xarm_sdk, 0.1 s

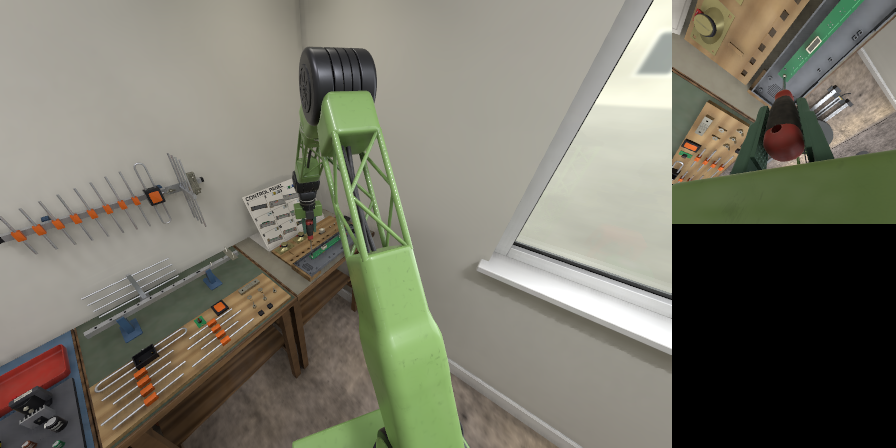R 830 56 171, -1 0 -100, 0 -100 0, 32. Base. Camera 25 170 761, 79 -23 -56, -28 -96 0
arm.set_servo_cartesian([829.7, 56.1, 170.9, -180.0, 0.7, 0.2])
arm.set_gripper_position(264)
base.move(0.0, 0.0, 0.0)

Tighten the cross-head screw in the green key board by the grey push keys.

arm.set_servo_cartesian([829.2, 55.0, 170.9, -179.5, 0.4, 20.0])
arm.set_gripper_position(2)
base.move(0.1, 0.0, 0.0)
